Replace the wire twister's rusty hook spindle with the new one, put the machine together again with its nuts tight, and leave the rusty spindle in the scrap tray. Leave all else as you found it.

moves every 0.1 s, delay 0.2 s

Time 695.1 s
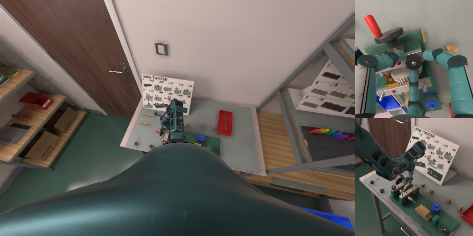C560 R482703348500600500584500554036t500474652i523513653m477513652e500638292

Rt500502500i497499500m502499500
Rt500507500i496497500m504498500
Rt500504500
Rt500504500i495497500m504498500
Rt500499500i495497500m504498500
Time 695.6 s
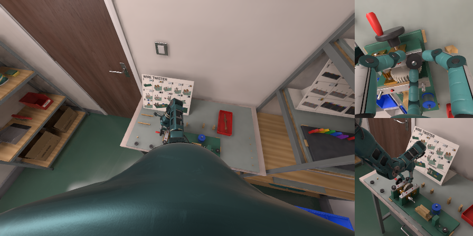C560 R482702348500600500583500556032t500476652i521512653m478512652e500638293

Ri499500500m504498500
Rt500511495i486492492m513492493
Rt500524488i472484480m527484481
R500500500500503500500t500526486i468481476m531482477
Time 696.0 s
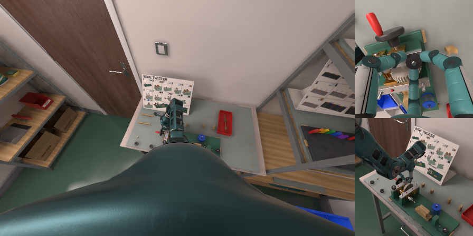C560 R482702348500600500583500556026t500477652i518511653m482510653e500638293

R500500500501520500500m530483478
R500499501501538500500t500527484i465480473m533481474
R500499500500547500500t500530482i463479469m537479469
R500499499500548500500t500532479i461478464m541477463
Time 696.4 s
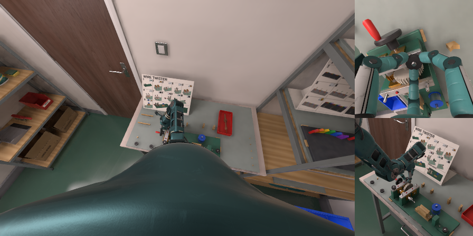C560 R482703348500600500592500538022t500481651i516509652m483510652e500639290

R500499498500549500500i461478465
R500499498500549500500i461478465m540477464
R500499498501550500500i461478465
R500499497501550500500
